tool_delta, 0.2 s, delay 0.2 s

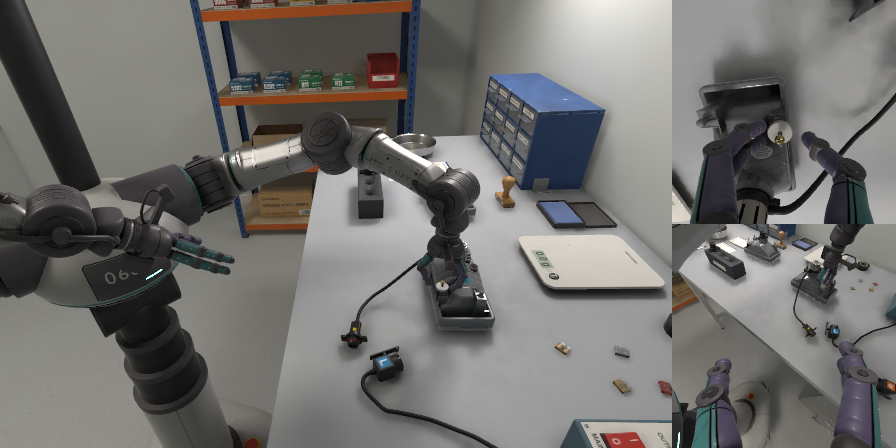R -186 305 417, 65 61 45, 65 -13 -75, 83, tips 0 -50 96, 8 49 97, -8 49 97. L 159 451 502, 0 100 0, -97 0 24, 28, tips 0 20 96, 8 -20 97, -8 -19 97. Camera 528, -3 54 84, 100 5 0

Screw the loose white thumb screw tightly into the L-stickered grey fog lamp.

R500500500 L501498506500500478499t500499500i500500500m500500500
